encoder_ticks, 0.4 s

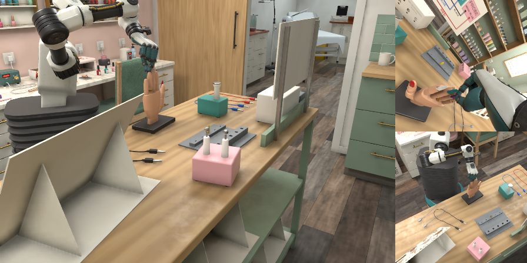R joints 29 125 109 -99 95 -119, 349 -487 248, -17 -26 -95, 57 -81 12, 0, tips 16 40 123, 18 52 125, 7 45 63, -10 43 56, -22 42 51. Torso joints 203. Base. Camera 32 -1746 503, 36 85 -38, 92 -39 1
2383,3465,3288,923,3128,690,0,16,40,123,18,52,125,7,45,63,-10,43,56,-22,42,51,203,0,0,2048

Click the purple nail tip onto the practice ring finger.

2383,3465,3288,922,3128,690,3,15,31,124,16,61,125,7,44,65,-10,43,57,-22,42,51,203,0,0,2048
